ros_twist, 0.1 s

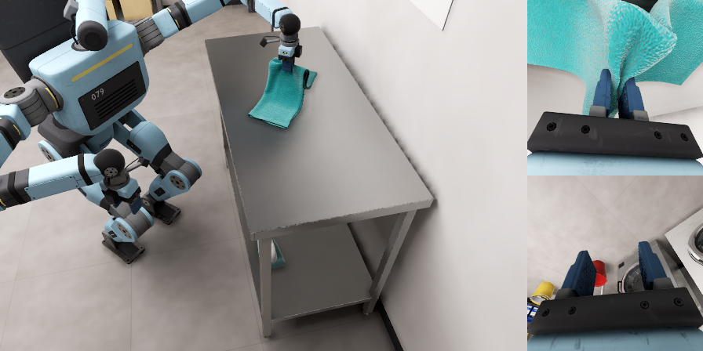R 532 -340 974, 0 0 -100, 98 18 0, 56. L 610 473 1032, 0 0 -100, -18 98 0, 14. Camera 1281 -736 1887, -37 57 -73, 84 54 -1

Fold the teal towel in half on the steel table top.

right_twist: {linear: {x: 0.000, y: 0.000, z: 0.000}, angular: {x: 0.00, y: 0.00, z: 0.00}}
right_gripper: {position: 0.056}
left_twist: {linear: {x: 0.014, y: 0.025, z: 0.204}, angular: {x: 0.00, y: 0.00, z: 0.00}}
left_gripper: {position: 0.007}
